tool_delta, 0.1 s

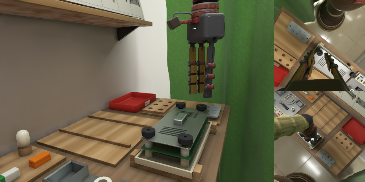R 169 111 501, 1 100 0, 21 0 -98, 38. Camera 1056, -1 22 97, 100 3 0

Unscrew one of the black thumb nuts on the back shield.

R498503514500499530500
